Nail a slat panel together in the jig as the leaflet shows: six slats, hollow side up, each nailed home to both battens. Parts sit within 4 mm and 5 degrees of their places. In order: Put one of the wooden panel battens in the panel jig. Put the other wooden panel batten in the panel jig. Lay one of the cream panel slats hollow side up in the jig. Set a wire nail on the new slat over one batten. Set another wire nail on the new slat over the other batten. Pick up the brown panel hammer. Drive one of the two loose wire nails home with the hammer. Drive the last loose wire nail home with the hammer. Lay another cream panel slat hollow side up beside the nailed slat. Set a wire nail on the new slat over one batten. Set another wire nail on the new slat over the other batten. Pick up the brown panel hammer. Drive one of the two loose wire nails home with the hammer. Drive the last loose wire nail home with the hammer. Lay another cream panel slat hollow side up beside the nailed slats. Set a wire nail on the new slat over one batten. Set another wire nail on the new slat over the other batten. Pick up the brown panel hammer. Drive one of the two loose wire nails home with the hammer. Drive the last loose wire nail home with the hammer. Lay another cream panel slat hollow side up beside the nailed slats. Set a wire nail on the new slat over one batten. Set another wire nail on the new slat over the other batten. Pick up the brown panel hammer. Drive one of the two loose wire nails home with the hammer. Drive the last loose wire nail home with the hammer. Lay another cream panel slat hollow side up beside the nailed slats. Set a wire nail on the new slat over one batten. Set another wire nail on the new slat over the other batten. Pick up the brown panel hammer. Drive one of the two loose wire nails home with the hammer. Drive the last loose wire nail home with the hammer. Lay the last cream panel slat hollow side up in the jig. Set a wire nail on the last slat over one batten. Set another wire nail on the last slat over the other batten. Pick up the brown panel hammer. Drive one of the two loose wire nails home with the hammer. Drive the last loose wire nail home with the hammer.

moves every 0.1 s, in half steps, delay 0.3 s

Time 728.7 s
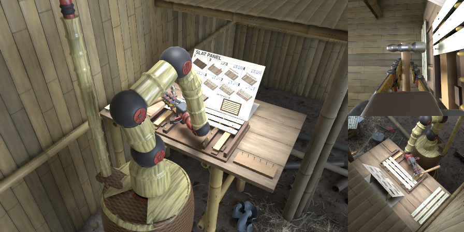C538 R488695548441492580497600507023e498606459

R511314472528498522500
R499412477
R503484497507498504500
hold
R501496499
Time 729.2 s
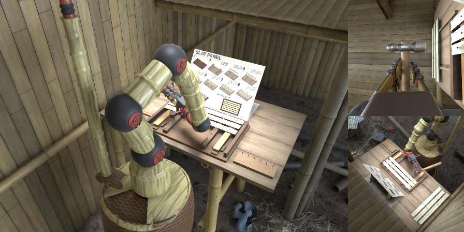C538 R488685546441486579493599513023e494603455

hold
hold
hold
hold
R497496500499502499500
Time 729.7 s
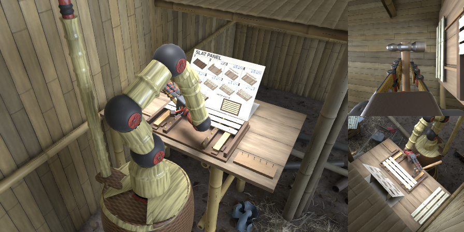C538 R488684546440483578491598516023e495603456

R493518505494502495500
R487630518473502479500
R487710523460502470500
R497554503490502494500
R510358480524500518500
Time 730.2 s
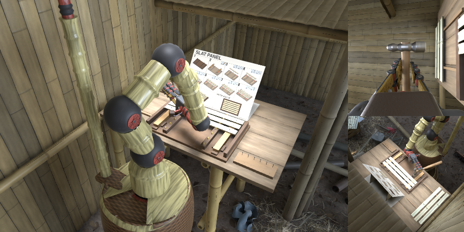C538 R487684546441484579492599514023e494603456

R502450486504500504500
R489630506478498480500
R498544506496500499500
R512360489525500520500
R502448489503500503500
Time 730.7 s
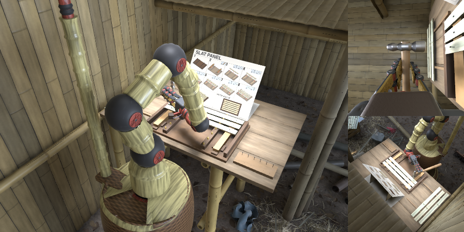C538 R486695547441497581501600505023e496604458

R485628502475498480500
R497544503496500499500e513528519
R513362488525500520500
R502448489503500503500
R485626502475500480500
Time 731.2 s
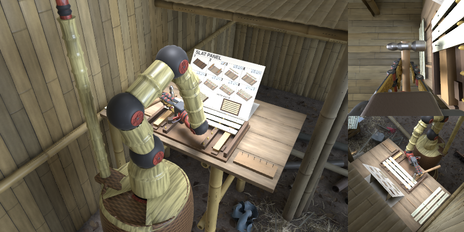C538 R485707548440504580505600499023e500609463

R496542502496500499500
R512362487527500521500
R504448490503500503500
R486626504476498479500
R497542503497500497500
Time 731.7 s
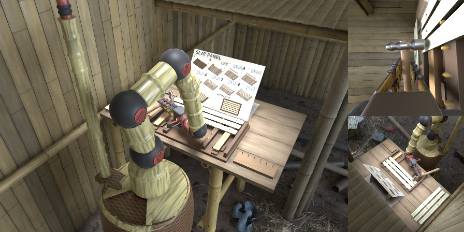C538 R485708549441500581503600501023e500610463

R512362487525500520500
R502450489501500501500
R485626502475498480500
R496542502496500499500e510530516
R513360488525500520500
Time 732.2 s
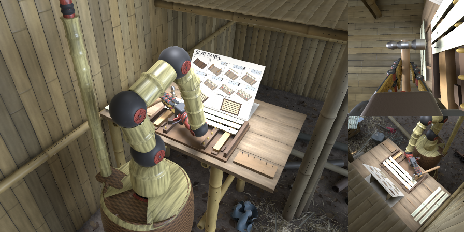C538 R486697548441494581498600506022e497606459

R502450489504500504500
R486626504476500479500
R496542502496500499500
R515338484530500524500
R511316472530498524500
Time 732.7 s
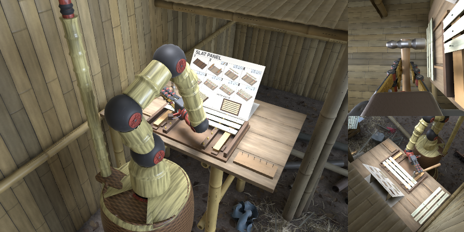C538 R486693547441493580498600507022e496605457

R500412479
R501482496507498504500
hold
hold
hold
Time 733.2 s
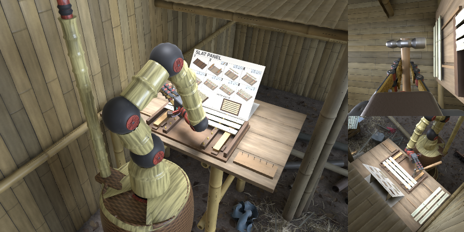C538 R485685545441487580494599512022e493602455

hold
R500494497
hold
hold
R519496487499500499500
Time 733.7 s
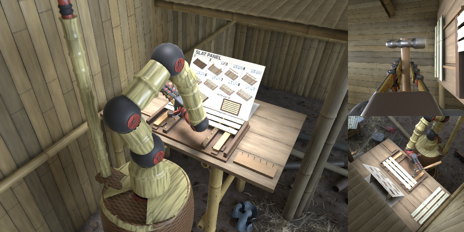C538 R486685545441485579493599514022e494603455

R542496476496500496500
R571494464494500495500
R589494456491500492500
R599496451488500492500
R600496450488500492500
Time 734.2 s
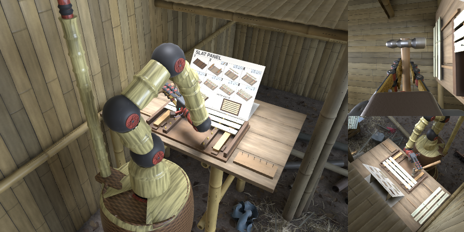C538 R488685544441486579493599512022e495602454

R602496451488500492500
R603496452488500492500
R606498455487500491500
R606500458485500490500
R607504464482498484500
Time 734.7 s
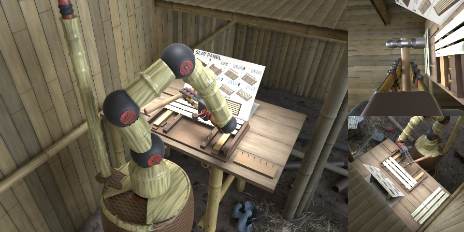C538 R515685531440499580500600501022e503600448

R607506469480496480500
R609508473477496477500
R609510476476496479500
R611510478475496478500
R612510479476496476500
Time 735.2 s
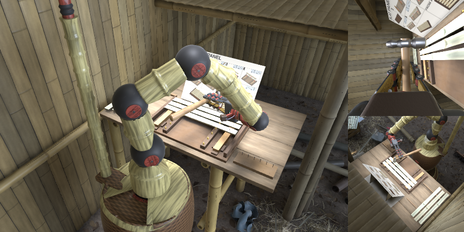C538 R543687521439518577512598486022e514600445

R612508479476496476500
R609510479477496477500e550522510
R609510479477496477500e552526511
R609510479476496476500
R611508480477496475500
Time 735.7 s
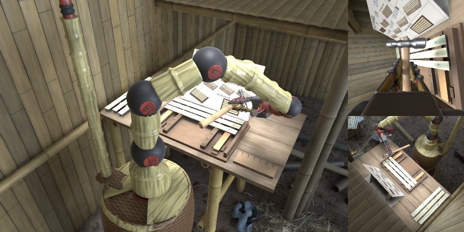C538 R573690515442546567531589465022e527603447

R611512483477496475500
R607518490476496476500
R599524499476494473500
R584528508475492470500
R569526513477490469500
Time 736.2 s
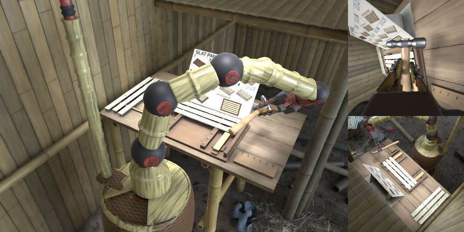C538 R599694510449568553547574451022e541610450

R558526516478490467500
R558528519478488467500
R558532522478488467500
R558536528477488469500
R556536528477488469500
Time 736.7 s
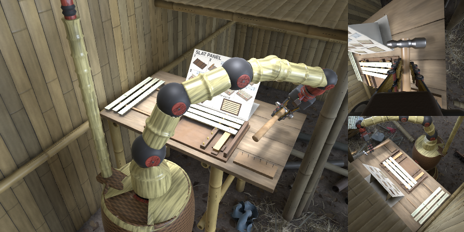C538 R624703512466589531567546441022e549617458

R554536526478488467500
R550542522481490470500
R539550519484492475500
R525558511492494485500
R509560505
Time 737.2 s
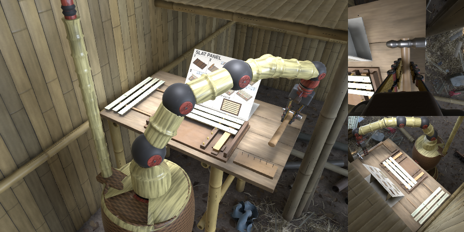C538 R638712517486599510580517443022e552624469

R501546501
R499526499500500497500
R497506500
hold
hold
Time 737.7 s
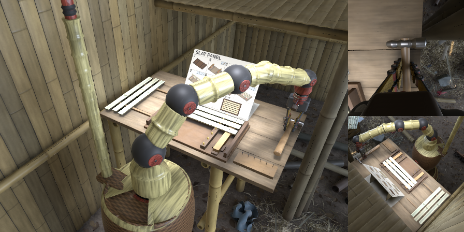C538 R645729521499600500584501446022e555632474

hold
R497502500499500501520
hold
hold
hold
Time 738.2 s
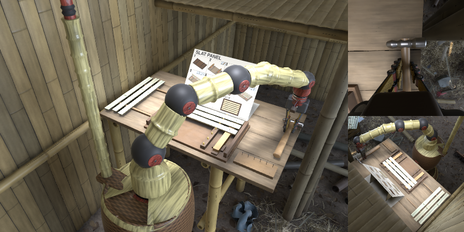C538 R645730521501600500584500446022e554632474

hold
hold
R497498497
hold
hold
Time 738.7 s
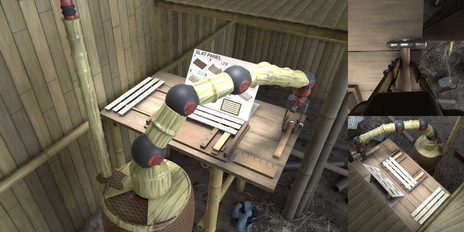C538 R645731521500600500584500446040e555633475

hold
R497482497
R497466500
R505444510500502500500
R510438519500504500500
R514448523
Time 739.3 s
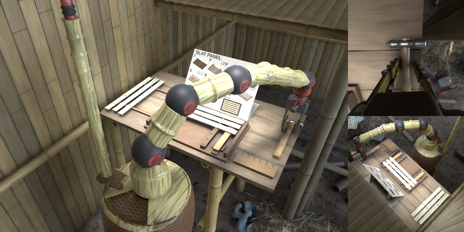C538 R645730521500600500584500446042e555633475

R510468519500502500500
R504484511500502500500
hold
R497494500
hold
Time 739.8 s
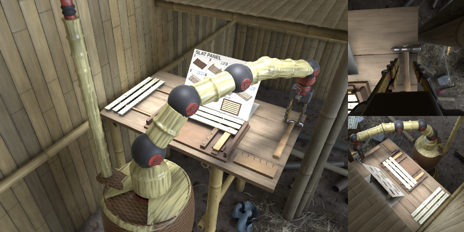C538 R648719525500600500583500444042e556632476

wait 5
R496496499
R494494500
R494494500
hold
hold
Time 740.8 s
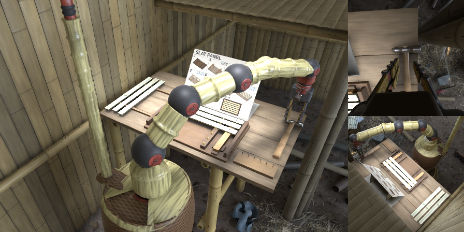C538 R648718526500600500583500444042e556632477

R503514500
R507530501
R504542501
R501540501
R497534500
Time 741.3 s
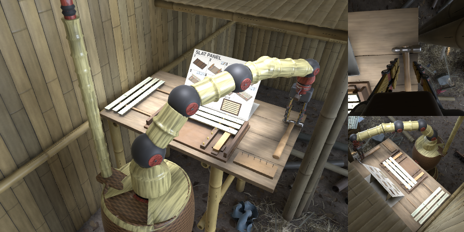C538 R648719526500600500583500444042e556633477

R496530499
R496516499
hold
hold
R497496497500500500460
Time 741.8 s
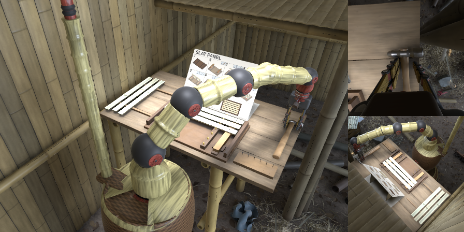C538 R650729526500600500583500444042e558638478

R497496497500500500460
R499496499500500500460
Re502524504
R497496500500500500460
hold
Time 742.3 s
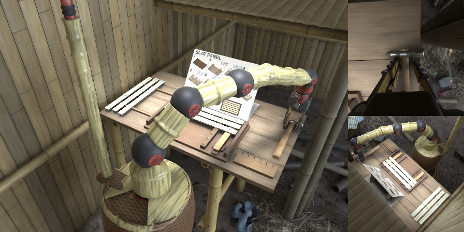C538 R649731526500600500583500444042e559638478

hold
hold
hold
hold
hold
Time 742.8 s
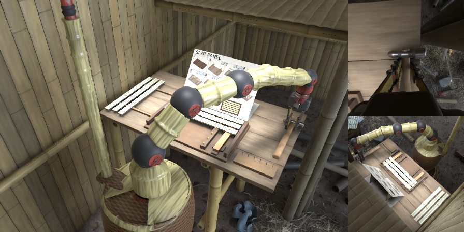C538 R649731526499600500583500444024e559639478

hold
R496474499
R494450498
R487420494504502501500
R472408486509504508500
R455416476514506518500
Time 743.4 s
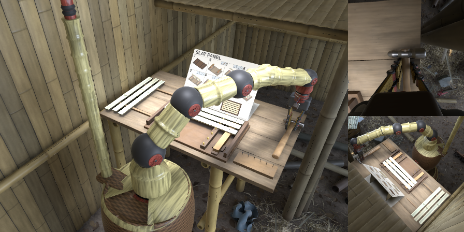C538 R649730526499600500583501444024e558639478

R441436467520508526500
R434452463523510528500
R431452463525510530500
R428450463523510531500
R430452465523510531500
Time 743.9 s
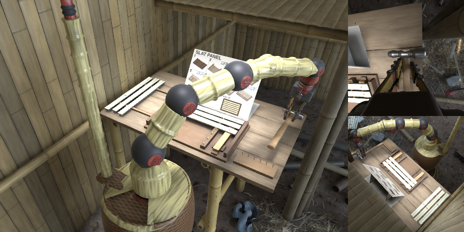C538 R641712522489599510580515441024e554626471

R429456469523510531500
R425458474525510530500
R417460480525510530500
R408462486526508528500
R399466496524506527500
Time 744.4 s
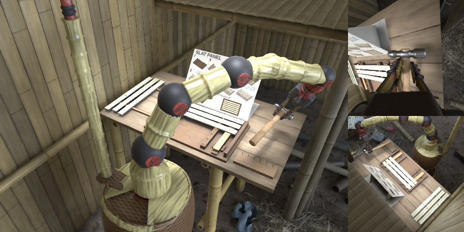C538 R624701513466588533566547441024e549615458

R390470507524504524500
R386474514524504524500
R383478517525504522500
R385480519525504522500
R385478519525504522500
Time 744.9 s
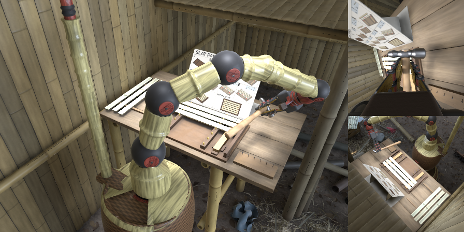C538 R599693511451569554548572450024e538606449

R386478520524504524500
R385480521524504524500
R385480521525504522500
R386480520525504522500
R387480523525504522500
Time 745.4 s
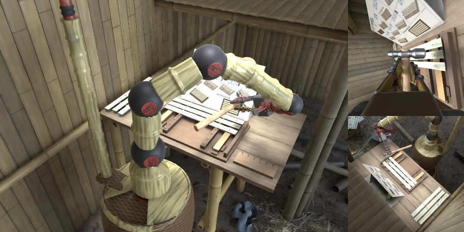C538 R570689516443545569530589467024e524600446

R387482525525504522500
R389484532524502521500
R390488537522500517500
R394490542519500514500
R395492546518500513500
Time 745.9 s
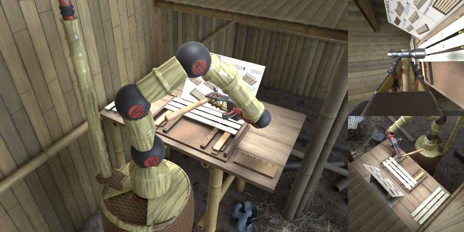C538 R540685522441517579511599487024e512597445

R397492550518498510500
R398494552518498510500
R401496552516498512500
R407496548516500512500
R427496537513500509500
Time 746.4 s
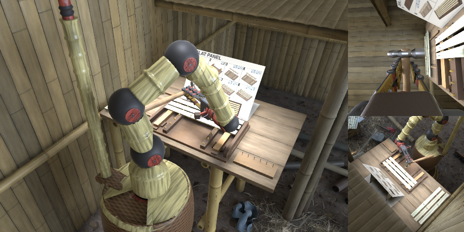C538 R513683535441496580499600504024e504598451

R450496523509500505500
R475496510
Re475524483
R500496497501500501500
R500496497501500501500
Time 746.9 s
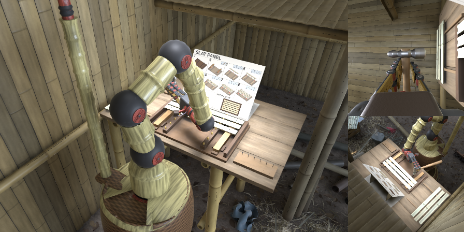C538 R492683546442482579491598516024e500602459

hold
R501496499
hold
hold
hold
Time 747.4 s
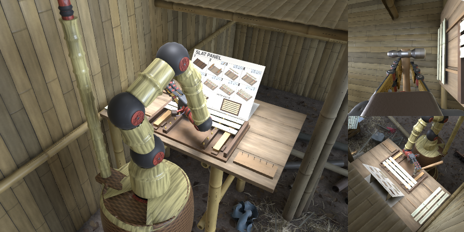C538 R490683547442480579491598517024e498603458

hold
hold
hold
R503496497
R504496496
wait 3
R500500500
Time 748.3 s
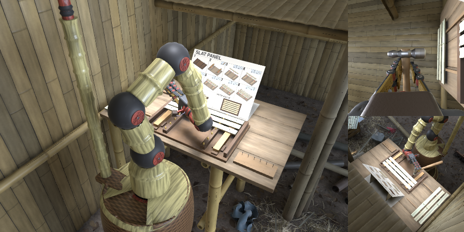C538 R491683547441480579490598517024e498603458

R500528506497498497500
R493638520473500482500
R486712525459502471500
R496550502490502494500
R510358477524500518500
R502450489504500504500
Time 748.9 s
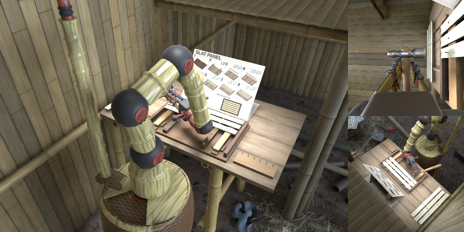C538 R490702550440495580499600506024e502607463

R486628509476500482500
R496544507496500499500
R513362485525500520500
R502446489503500503500
R483624504475500480500
